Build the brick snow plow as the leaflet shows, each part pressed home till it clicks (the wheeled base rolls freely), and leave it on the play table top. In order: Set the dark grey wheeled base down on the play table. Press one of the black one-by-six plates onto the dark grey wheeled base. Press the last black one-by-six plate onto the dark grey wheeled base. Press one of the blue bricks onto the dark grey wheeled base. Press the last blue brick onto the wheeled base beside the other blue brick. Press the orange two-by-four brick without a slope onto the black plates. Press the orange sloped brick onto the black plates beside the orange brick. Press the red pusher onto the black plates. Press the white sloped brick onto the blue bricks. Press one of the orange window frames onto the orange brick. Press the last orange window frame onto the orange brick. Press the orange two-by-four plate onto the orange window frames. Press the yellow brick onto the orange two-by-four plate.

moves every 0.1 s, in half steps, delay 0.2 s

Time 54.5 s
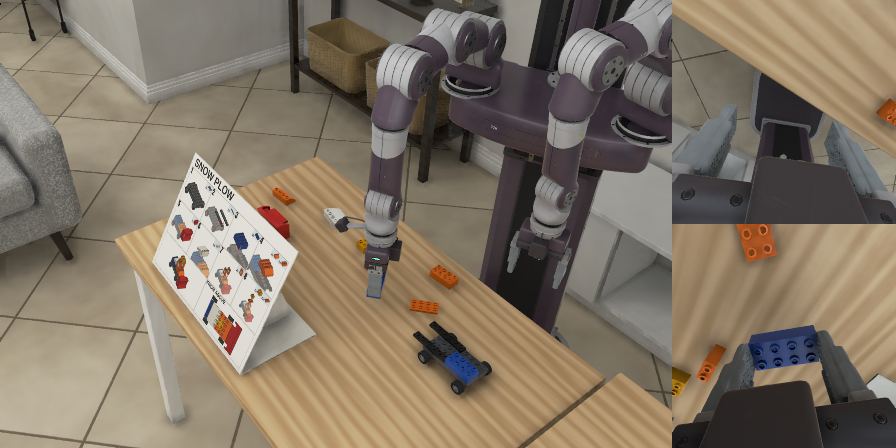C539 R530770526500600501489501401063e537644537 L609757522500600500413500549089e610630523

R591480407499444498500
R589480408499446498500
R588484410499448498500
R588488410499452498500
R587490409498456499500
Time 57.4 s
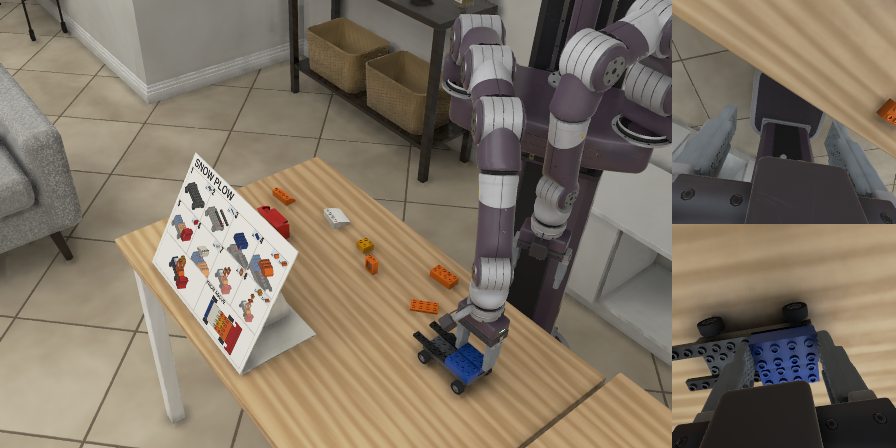C539 R573773481500600500562500421063e575661523 L609757522500600500413500549089e610630523

R498502501
R496502501
R496502501
R496502499
hold
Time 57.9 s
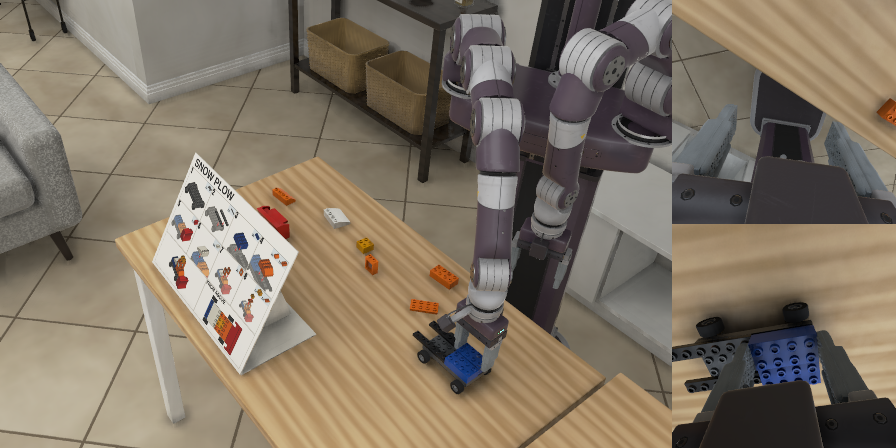C539 R572774481500600500561500421063e574661523 L609757522500600500413500549089e610630523

hold
hold
R499506504
R498512508
R499518510502500501500
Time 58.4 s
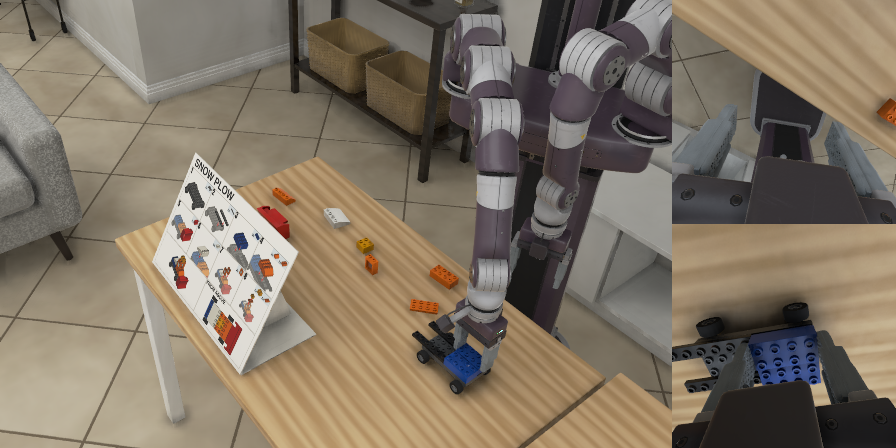C539 R572774481500600501561500421063e574661523 L609757522500600500413500549089e610630523

R499524510504500501500
R499526510
R500520508
R501508504500498500500
R502498501
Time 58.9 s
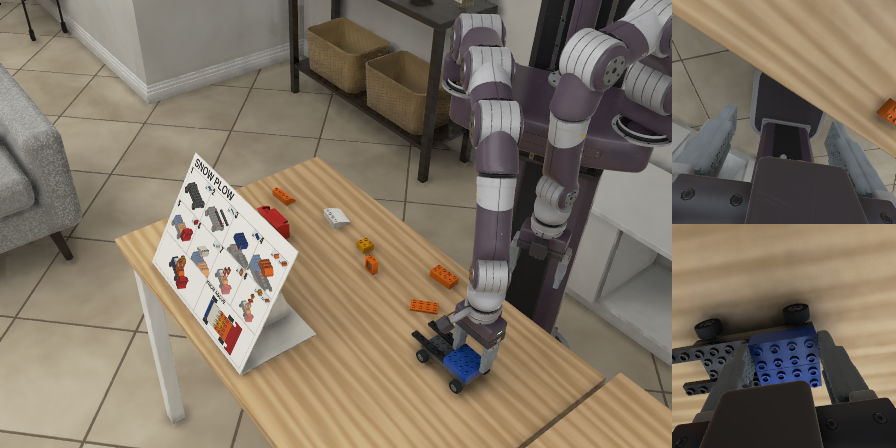C539 R572775481500600501561501421063e574663523 L609757522500600500413500549089e610630523

R502496499
R502496501498500499500
hold
hold
hold
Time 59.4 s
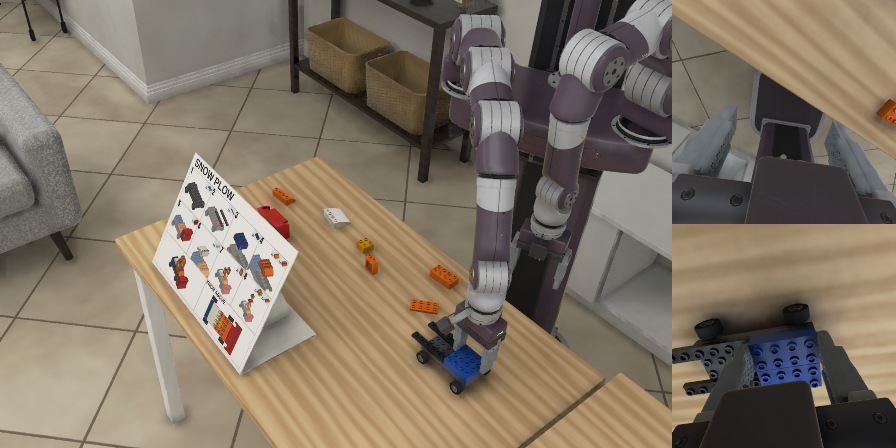C539 R572775481500600500562500421063e574662523 L609757522500600500413500549089e610630523

hold
R500498500500500500514
R500498500500500500512
hold
hold
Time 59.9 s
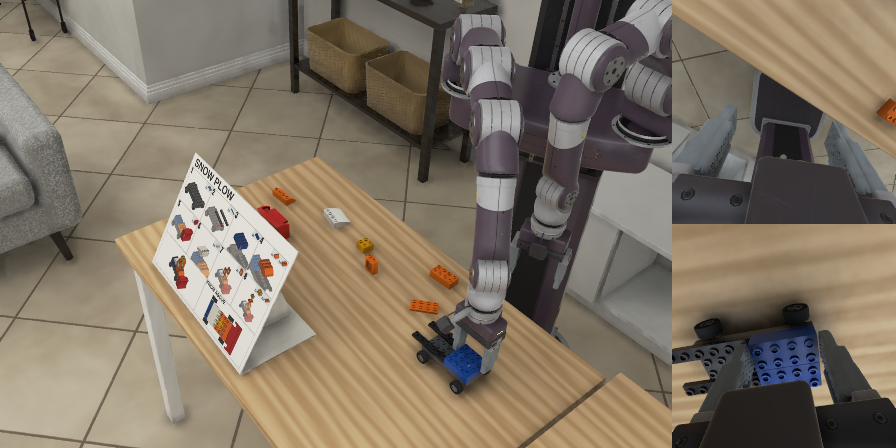C539 R572775481500600500561500421074e574662523 L609757522500600500413500549089e610630523

R498488506
R495468511499504502500
R479460534499516502500
R455468567500530500500
R435480594502544499500 L492502508500502500500
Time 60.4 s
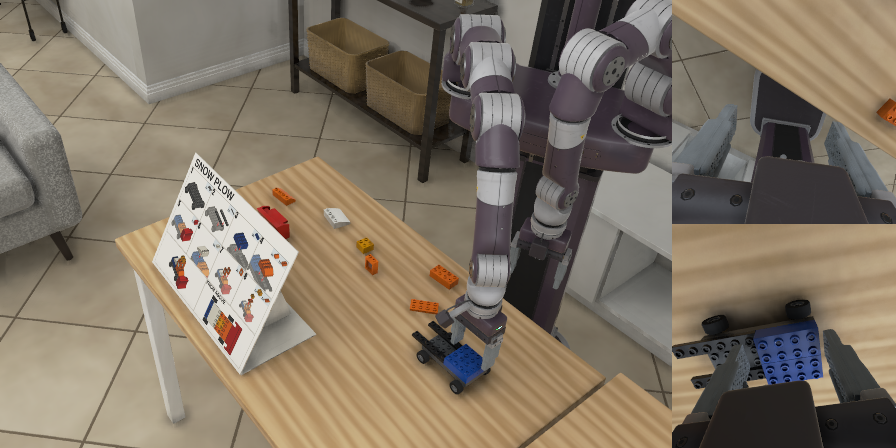C539 R570770484499600500558500418075e573655523 L609757522500600500413500549089e610630523

R426490606502552501500 L474506518500504500500
R421496609502560501513 L453514535500508500500
R420498613500564500500 L433522550500514500500
R422500614500568500500 L419526561500518500500
R422502614502572501500 L410528565500522500500
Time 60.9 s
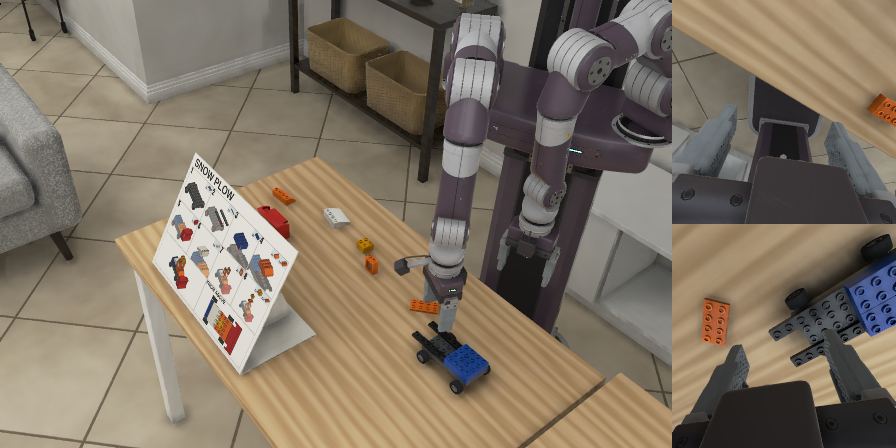C539 R552767510500600499514499401087e557643529 L601760529500600500416500554089e604633530

R423504610502574501500 L409530562500524500500
R426504604502574501500 L412532557499524502500
R429504601502574501500 L417534554499522502500e454542550
R428502605502576501500 L428536551501516502500
R428500607500578500500 L443534543501512502500
